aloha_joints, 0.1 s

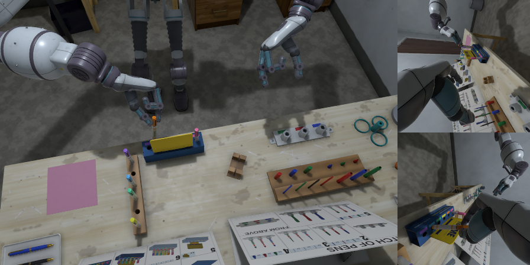R joints 108 41 -79 115 83 -43 -67, 698 69 191, 67 32 -67, -50 86 -10, 0, tips 21 44 153, 24 72 154, 9 55 79. L joints -13 74 57 127 93 -48 -69, 603 469 274, 74 21 -64, -27 96 0, 61, tips 21 -2 153, 21 -114 154, 8 -54 93. Torso joints 399. Base. Camera 1138 203 987, -44 1 -90, 1 100 1
[-0.235, 1.285, 0.988, 2.219, 1.618, -0.833, -1.204, 0.52, 0.021, -0.002, 0.153, 0.021, -0.114, 0.154, 0.008, -0.054, 0.093, 1.881, 0.717, -1.387, 2.009, 1.448, -0.742, -1.163, 0.00, 0.021, 0.044, 0.153, 0.024, 0.072, 0.154, 0.009, 0.055, 0.079, 0.399, 0.000, 0.000, 0.000]

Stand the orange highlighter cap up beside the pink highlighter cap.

[-0.235, 1.284, 0.989, 2.222, 1.617, -0.834, -1.203, 0.52, 0.021, -0.002, 0.153, 0.021, -0.114, 0.154, 0.008, -0.054, 0.093, 1.899, 0.580, -1.420, 2.020, 1.223, -0.798, -0.964, 0.00, 0.025, 0.068, 0.143, 0.029, 0.047, 0.145, 0.009, 0.056, 0.079, 0.399, 0.000, 0.000, 0.000]
